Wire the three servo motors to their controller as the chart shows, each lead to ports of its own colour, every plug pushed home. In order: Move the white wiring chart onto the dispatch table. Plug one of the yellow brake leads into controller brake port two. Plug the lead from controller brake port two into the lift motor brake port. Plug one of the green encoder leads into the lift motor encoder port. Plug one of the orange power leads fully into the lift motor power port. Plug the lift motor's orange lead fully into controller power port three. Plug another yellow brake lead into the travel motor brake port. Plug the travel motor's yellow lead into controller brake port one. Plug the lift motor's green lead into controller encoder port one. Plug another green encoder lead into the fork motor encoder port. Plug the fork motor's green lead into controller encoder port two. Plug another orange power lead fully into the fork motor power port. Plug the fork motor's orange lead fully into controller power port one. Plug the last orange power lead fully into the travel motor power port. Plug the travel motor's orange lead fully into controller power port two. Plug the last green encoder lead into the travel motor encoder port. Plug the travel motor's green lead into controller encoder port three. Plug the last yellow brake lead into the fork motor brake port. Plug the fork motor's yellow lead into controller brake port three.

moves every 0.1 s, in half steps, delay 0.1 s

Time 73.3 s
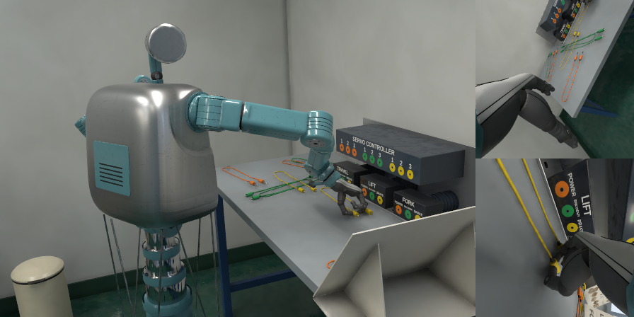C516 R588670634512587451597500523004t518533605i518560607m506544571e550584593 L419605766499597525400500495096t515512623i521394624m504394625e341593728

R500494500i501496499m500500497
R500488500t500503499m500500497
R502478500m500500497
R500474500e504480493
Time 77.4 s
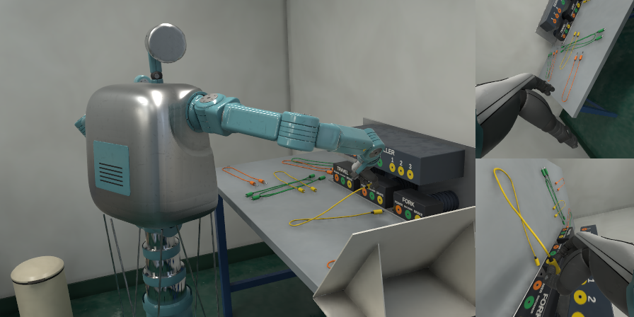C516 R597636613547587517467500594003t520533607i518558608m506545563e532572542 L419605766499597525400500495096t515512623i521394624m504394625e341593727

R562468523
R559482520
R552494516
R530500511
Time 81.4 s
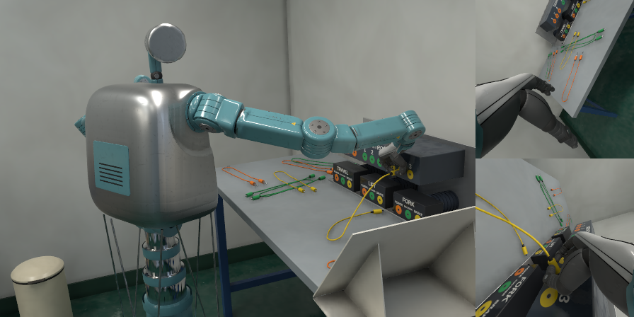C516 R617630620533593519453498588003t520534607i518558608m506545563e547586578 L419605766499597525400500495096t515512623i521394624m504394625e341593727

Re499516520
Re499514522
Re498514524
R506498501e502506525
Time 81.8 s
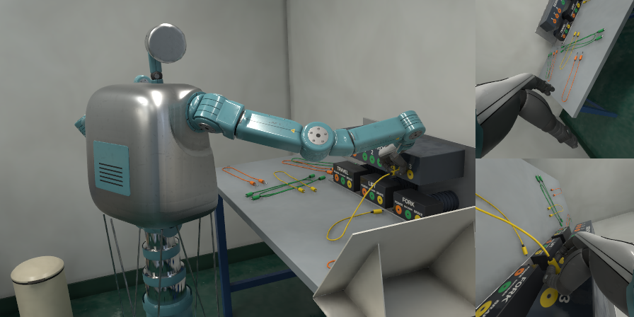C516 R617631620533593519453498588003t520534607i518558608m506545563e547590581 L419605766499597525400500495096t515512623i521394624m504394625e341593728

R510498502499494498500e509484529
R515496506499490498500e517456533
R519496509501490496500e524432539
R519492509501492496500t497517490i504483489
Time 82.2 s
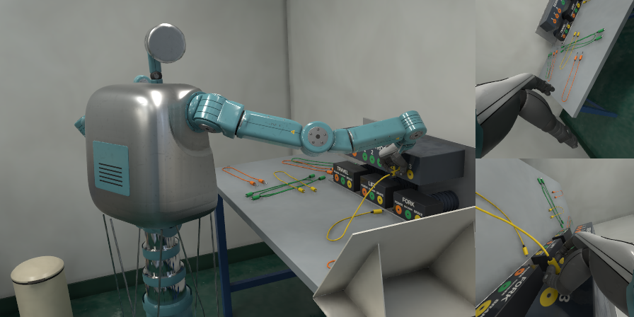C516 R617631621531593520450498586003t521534607i518558608m506545563e548588587 L418605766499597525400500495096t515512623i521394624m504394625e341593727

Rt498516490i503484490
R513492505499498496500
hold
hold
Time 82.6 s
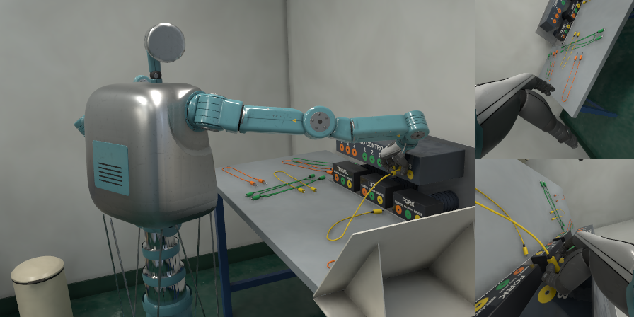C516 R618631621531593522446498584002t523535606i520558607m506545563e551578591 L418605766499597525400500495096t515512623i521394624m504394625e340592727

hold
hold
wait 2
R504496501500502498500t496514492i501485492e491544477
R490498498t496513493i501486493e482578457
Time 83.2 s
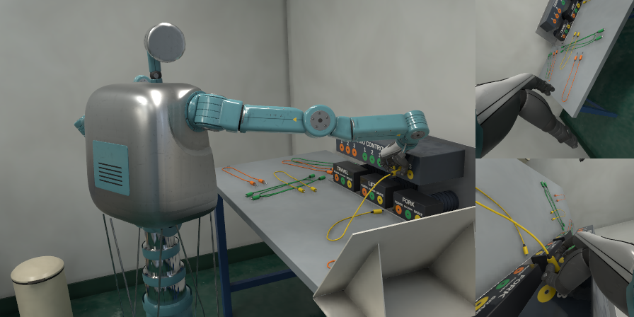C516 R618631621531593521446499584002t523535606i520558607m506545563e551577591 L418605766499597525400500495096t515512623i521394624m504394625e341592727

R479502495t496512494i501487494e477572451
R473504492i500489494
R469500491t499512494
R472498489
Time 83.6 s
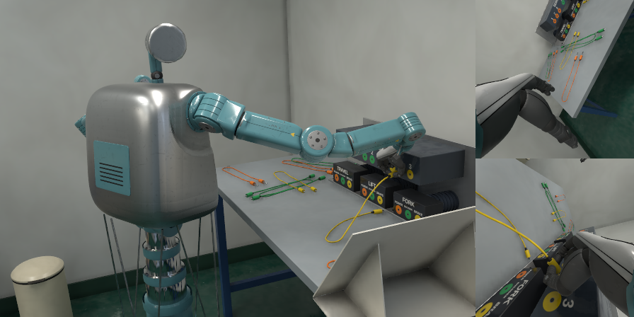C516 R614632619532592521447499585003t519534607i518558608m506545563e547592583 L419605766499597525400500495096t515512623i521394624m504394625e341593727

R478500490
R487498495500498500500i502490494
hold
hold
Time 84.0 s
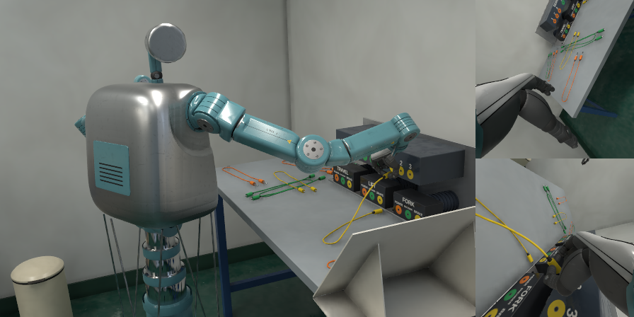C516 R610631618532592521446499584003t519534607i518558608m506545563e543597577 L419605766499597525400500495096t515512623i521394624m504394625e341593727

Rt501511495
hold
R502500500
R511500505499510504500
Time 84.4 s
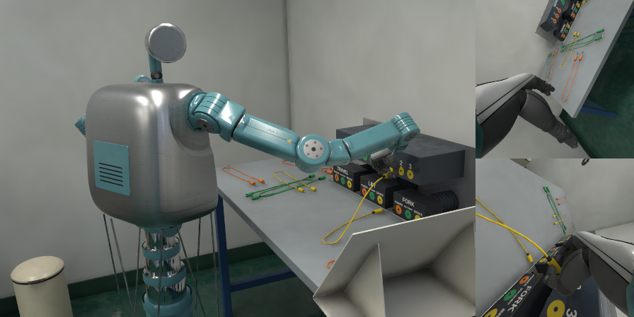C516 R610631618532592521446499584003t520533607i518558608m506545563e543597577 L419605766499597525400500495096t515512623i521394624m504394625e341593727

R522500509498520508500
R528498513496524509500
R528498513496522507500
R524498510499514504500
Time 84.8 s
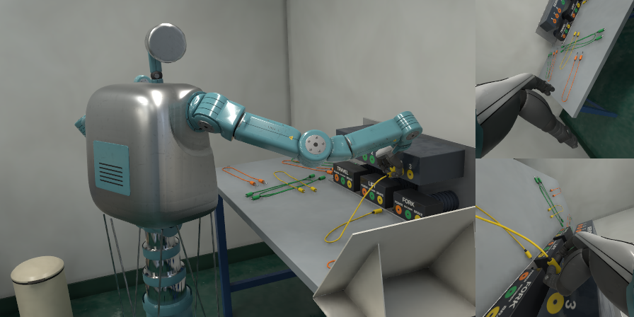C516 R614631620529594516458498591003t520533607i518558608m506545563e545594580 L419605766499597525400500495096t515512623i521394624m504394625e341593727

R521500507
hold
hold
R506500501
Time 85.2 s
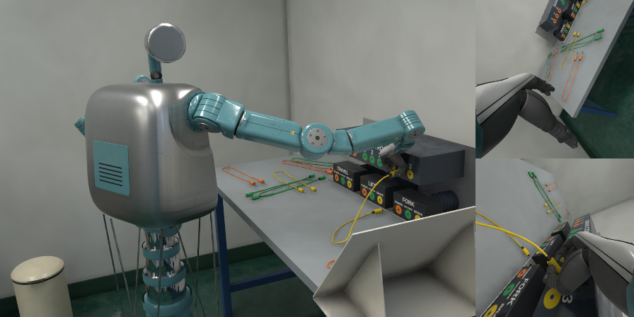C516 R617631621529595514462498592003t521534606i518558608m506545563e547590584 L419605766499597525400500495096t515512623i521394624m504394625e341593727

hold
hold
Rt500512494i502489493
Rt500517491i503485490
Ri504484490e502500511
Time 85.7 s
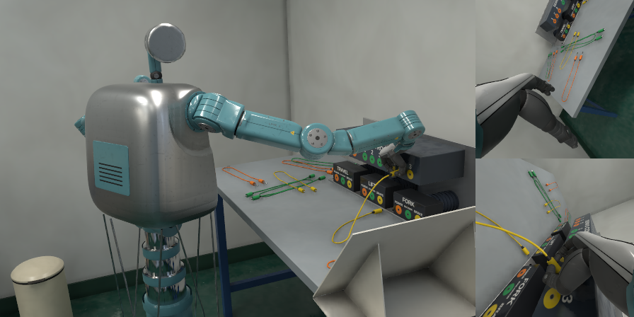C516 R617631621529595514462498592002t521534606i518558608m506545563e547590584 L419605766499597525400500495096t515512623i521394624m504394625e341593727

Rt500517491
R510498500500498500500e507486522
R512496501500492500500e514464528
R520494503500490498500e521430534
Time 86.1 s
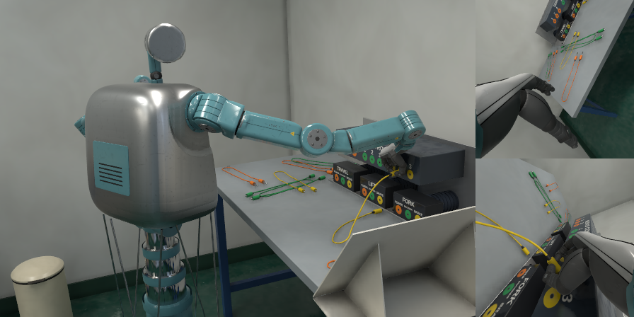C516 R617631621528595515460498592002t522535606i518558608m506545563e548590587 L418605766499597525400500495096t515512623i521394624m504394625e341593727

R518492502500490498500e521396532
R510492502500492498500t497516491e513410524
R504494501
hold
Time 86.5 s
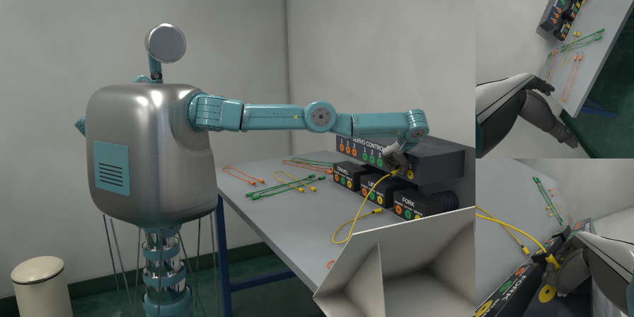C516 R619631621528595517454498589001t524535606i518558608m506545563e551574593 L419605766499597525400500495096t515512623i521394624m504394625e341593728

hold
R502498500e491548487
R491498496t496514492i503485491e482594471
R479500493t496512493i503486492
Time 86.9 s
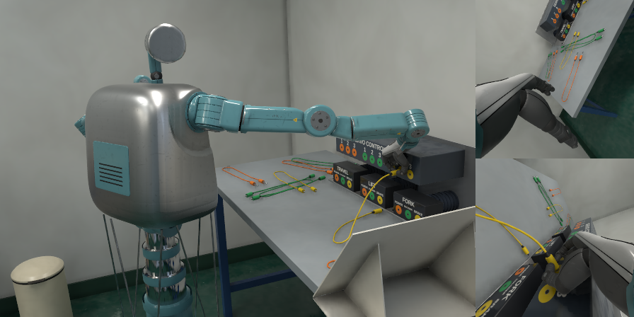C516 R619631621528595516454498589001t523535606i518558608m506545563e551577592 L419605766499597525400500495096t515512623i521394624m504394625e341593728

R471502491t497511493i503487492
R469500491
R471500491t499511494i502488493
R483502494
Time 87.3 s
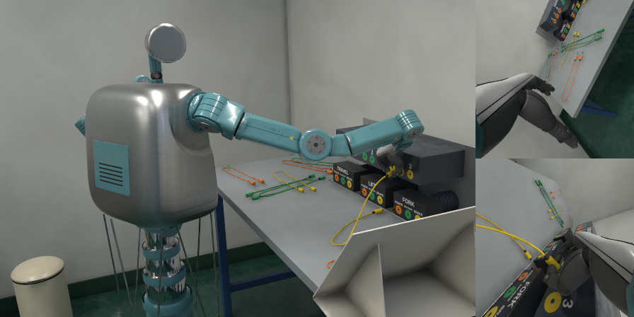C516 R613631619528594516454498589002t520534606i518558609m506545563e546594585 L419605766499597525400500495096t515512623i521394624m504394625e341593727

Rt500510495
Ri502489494
hold
R498506500
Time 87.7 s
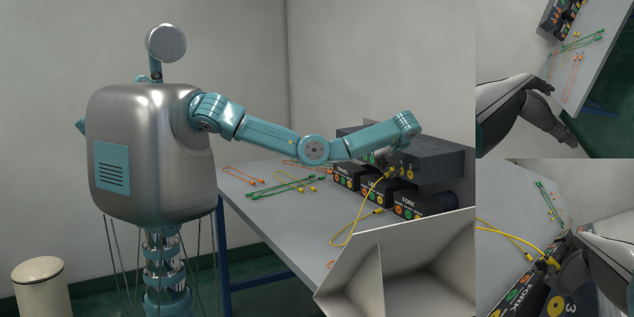C516 R612631619528594517454498589002t520534606i518558609m506545563e545597583 L419605766499597525400500495096t515512623i521394624m504394625e341593727

R485522494502506492500
R469542491503510486500
R452564484506512485500
R447582481506512485500
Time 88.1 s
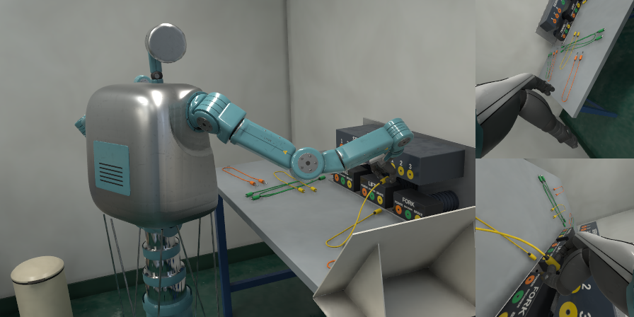C516 R608637617535592517458499591002t520534606i518558609m506545563e539605579 L419605766499597525400500495096t515512623i521394624m504394625e341593727

R451594482506512485500
R462596487503510486500
R479588493502506490500
R493576496
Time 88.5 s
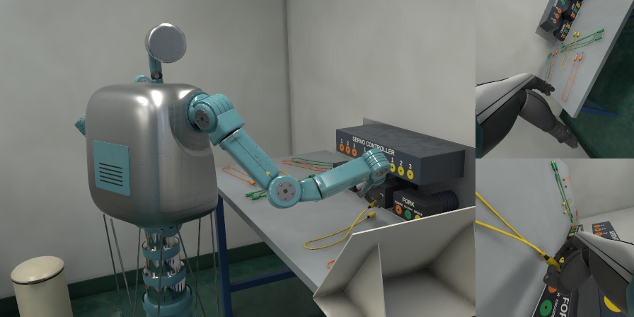C516 R599656614546588516466500594002t520534606i518558609m506545563e522623572 L419605766499597525400500495096t515512623i521394624m504394625e341593727

R498564500500502498500
R498550500t501510495i502490494
R498526500
hold
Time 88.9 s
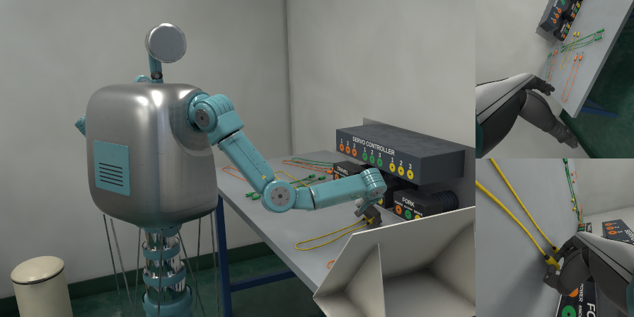C516 R598668614547587516467500594002t520534606i518558609m506545563e518626574 L419605766499597525400500495096t515512623i521394624m504394625e341593727

hold
hold
hold
R502500500t501507497i502493496
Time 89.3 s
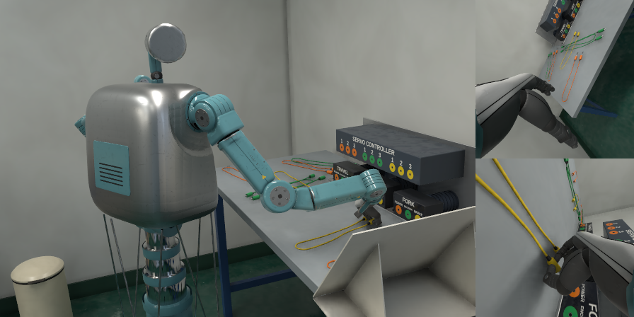C516 R598668614547587516467500594002t521534606i518558609m506545563e518626574 L419605766499597525400500495096t515512623i521394624m504394625e341593727

Rt500502499i500498499
Rt500499500i500501500
Rt500499500
Rt500498500i500502500
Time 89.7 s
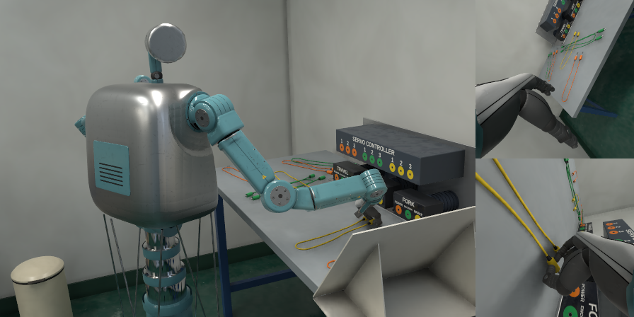C516 R599668614547587516467500594004t521533607i518560609m506545563e518626574 L419605766499597525400500495096t515512623i521394624m504394625e341593727

Rt500497501i500502500
Rt499494501i499507499m500499502
Rt498496500i499506499m500499506
Rt497498499i499503499
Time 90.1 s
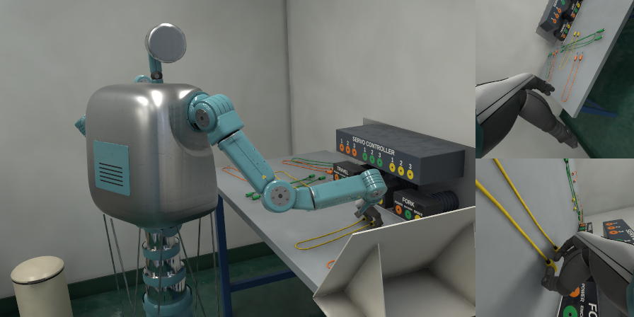C516 R599668614547587516467500594011t520528607i518565608m506544564e518626574 L419605766499597525400500495096t515512623i521394624m504394625e341593727

Rm500500506
Rm500500506
hold
hold
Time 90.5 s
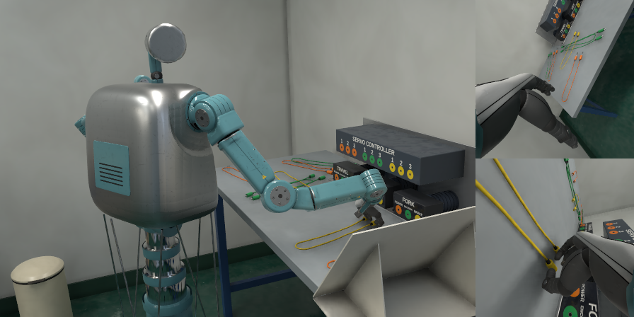C516 R599668614547587516467500594013t518527606i517566608m506544572e518626574 L419605766499597525400500495096t515512623i521394624m504394625e341593727

Rm500500501
R500496500
R500480500
R500466500
R500462500e504498501
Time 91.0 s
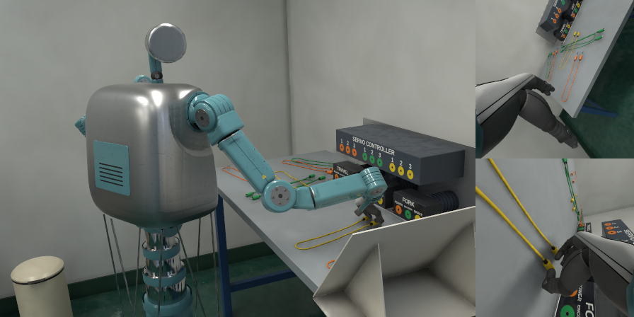C516 R599666614547587516467500594012t518527606i517566608m506544574e518626573 L419605766499597525400500495096t515512623i521394624m504394625e341593727

R500468500
R500482502
hold
hold
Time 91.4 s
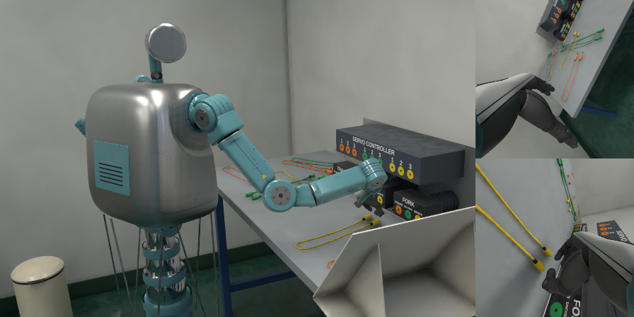C516 R598660614547587516467500594012t518527606i517566608m506544574e519626573 L419605766499597525400500495096t515512623i521394624m504394625e341593727

R502504500500498500500
R504514501500488500500
R506524501500476500500
R506530501502474500500
R506528501500480500500
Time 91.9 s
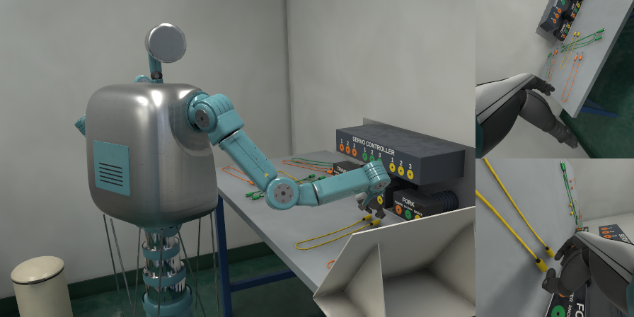C516 R599663614545587520459500591012t518527606i517566608m506544574e521624574 L419605766499597525400500495096t515512623i521394624m504394625e341593727

R502526500
R501524496500500500500
R499522494500504500500
R502514492500506500500
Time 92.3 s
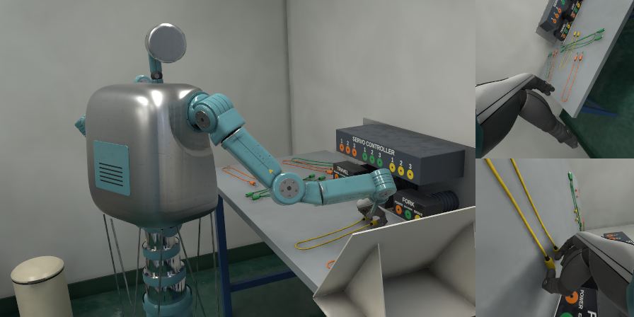C516 R600669614543587524451500587012t518527606i517566608m506544574e524622575 L419605766499597525400500495096t515512623i521394624m504394625e341593727

R501508494
hold
hold
Rt500503500i500497500
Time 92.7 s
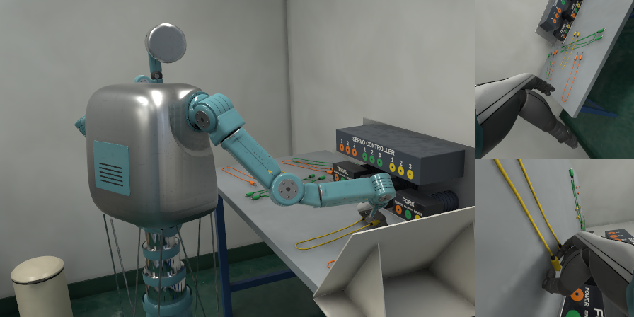C516 R600671613544587523454500589012t518527606i517566608m506544574e524622575 L419605766499597525400500495096t515512623i521394624m504394625e341593727

Rt500505500i501495500
Ri501495500
Rt500503500i501495500
Ri500495500
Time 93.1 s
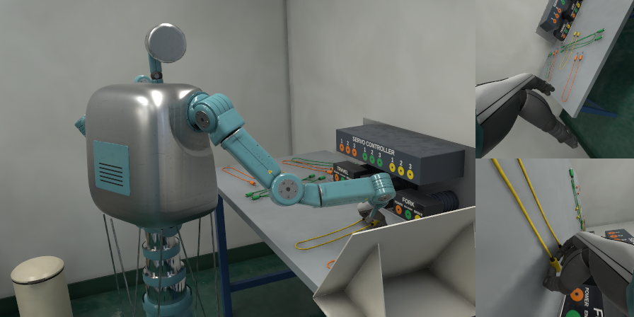C516 R600671613544587523454500589006t518531606i518562608m506544574e524622575 L419605766499597525400500495096t515512623i521394624m504394625e341593727

Ri500499500
Rt500499499i500499499
Rt500501498i500497498m500500497
Rt500500499i500498499
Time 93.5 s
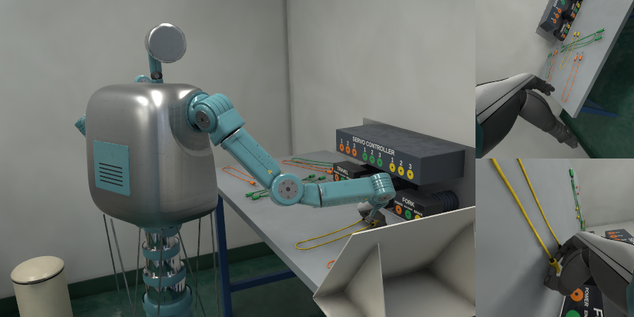C516 R600671613544587523454500589005t518532606i518560608m506544574e524622575 L419605766499597525400500495096t515512623i521394624m504394625e341593727

Rt500502500i500498500m500500497
Rm500500497
R500494500
R500488500i500497499
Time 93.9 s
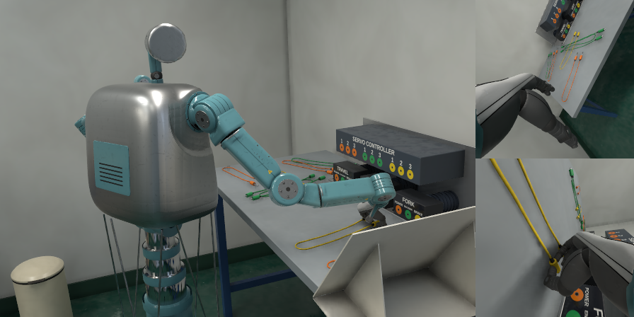C516 R600671613544587523454500589004t518532606i518559608m506544570e524622575 L419605766499597525400500495096t515512623i521394624m504394625e341593727

R500478500
R500472500
R500480500
hold
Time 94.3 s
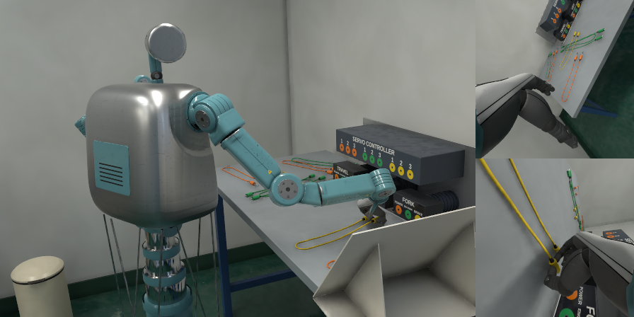C516 R600667613544587523454500589004t518532607i518559608m506544569e524622574 L419605766499597525400500495096t515512623i521394624m504394625e341593727

hold
R500474500t501502498i501497498
R496446499500504500500t501503498i501495498m500500498
R482424496500508500500t500503498m500500497
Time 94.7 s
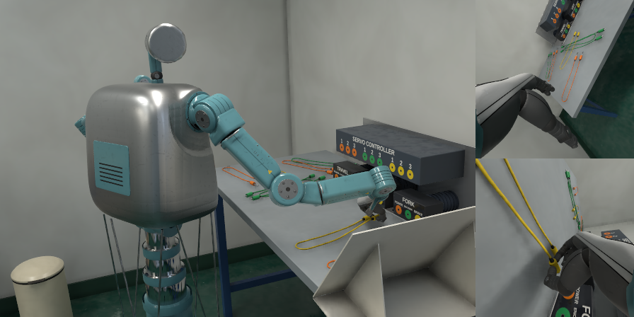C516 R600664613544587523454500589004t518533606i518559608m506544569e524622574 L419605766499597525400500495096t515512623i521394624m504394625e341593727

R466414494500512500500t500504499i501494498m500500497
R461414491500518500500t500504498i501494497m500500497
R467422492502520500500t500506497i501493496m500501498e477512486
R500436502502512500500t500507497i501492496m500501498e508496502
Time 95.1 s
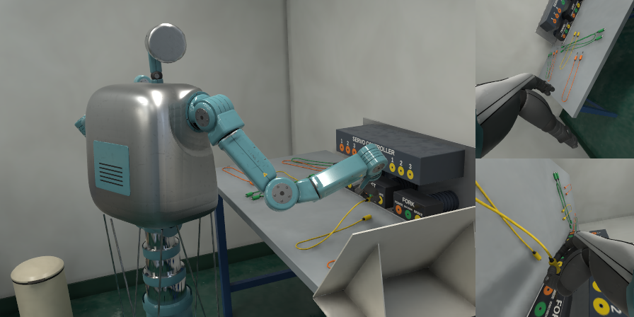C516 R594647612547587519462501592003t518533606i518559608m506544565e519623568 L419605766499597525400500495096t515512623i521394624m504394625e341593727

R534452514t500507497i502491495
R551460518t500506497i502492495
R553462519t499504498i501495497
R555466519t500505498i501494497
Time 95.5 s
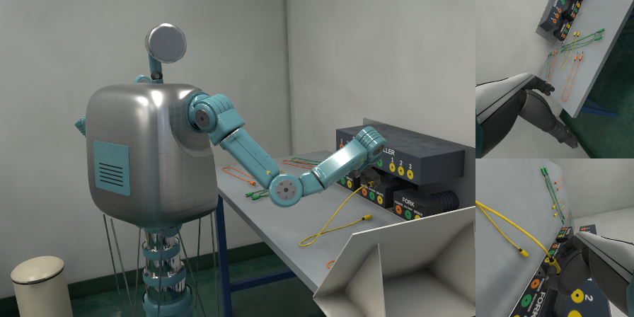C516 R599635613547587517467500594003t518533606i519559608m506545563e524620570 L419605766499597525400500495096t515512623i521394624m504394625e341593728

R559474520t500506498i501493496
R555486517t500507497i501492495
R546494515i502491495
R527498508t500509496i502490494
